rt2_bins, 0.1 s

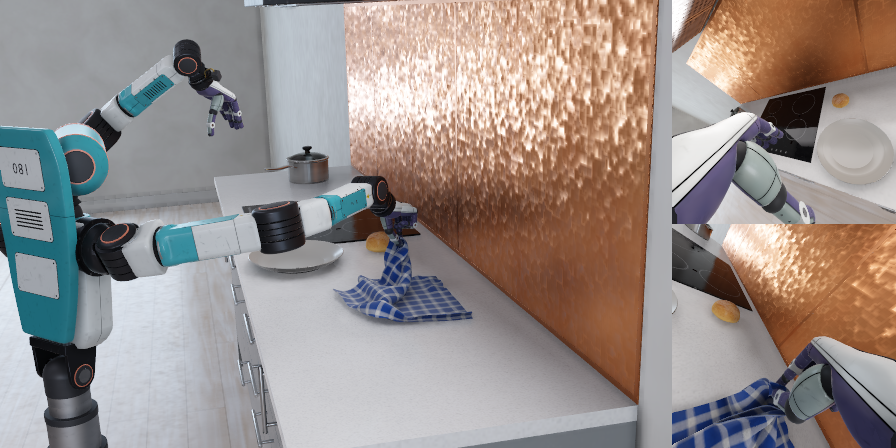R 663 -519 1033, 25 -1 -97, 97 -4 25, 0, tips 16 39 120, 17 53 120, 7 33 70, -8 29 64, -17 31 56. L 561 -54 1314, 0 0 -100, -100 0 0, 93, tips 15 10 122, 21 -103 119, 4 -105 123, -13 -106 119, -28 -102 98. Camera -1073 -1524 1615, 79 55 -26, 56 -83 -5

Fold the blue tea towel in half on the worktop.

0 123 133 133 128 129 126 255 128 128 128 128 128 128 128 128 128 128 128 128 128 128 128 128 128 128 128 128 128 0 128 128 128 128 128 128 128 128 128 128 128 128 128 128 128
